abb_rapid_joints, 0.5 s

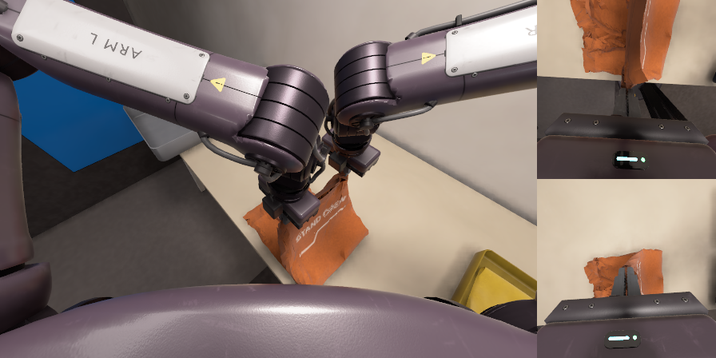R joints 140 28 -130 125 -72 17 43, 422 -199 260, 19 -26 -95, -77 -64 2, 3. L joints 122 10 -97 122 -69 25 155, 294 -41 257, 0 -4 -100, -77 -64 3, 2. Torso joints 748. Base. Head 0 55. Camera 120 -5 650, 57 0 -82, 0 -100 0
T_ROB_R: MoveAbsJ [140.2,28.5,-129.8,124.6,-72.0,17.0,43.3], vmax, fine, tool0;
T_ROB_R: g_MoveTo 3.1;
T_ROB_L: MoveAbsJ [121.9,10.1,-97.2,121.8,-68.9,24.9,154.8], vmax, fine, tool0;
T_ROB_L: g_MoveTo 2.2;
Set_torso [748.0];
Set_base [0.0,0.0,0.0];
Set_head [0.0,55.0];

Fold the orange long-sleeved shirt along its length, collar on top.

T_ROB_R: MoveAbsJ [132.8,21.9,-132.2,119.3,-69.4,13.5,44.6], vmax, fine, tool0;
T_ROB_R: g_MoveTo 1.8;
T_ROB_L: MoveAbsJ [116.4,13.7,-103.6,123.4,-63.5,16.3,151.8], vmax, fine, tool0;
T_ROB_L: g_MoveTo 1.6;
Set_torso [746.9];
Set_base [-0.2,0.0,0.0];
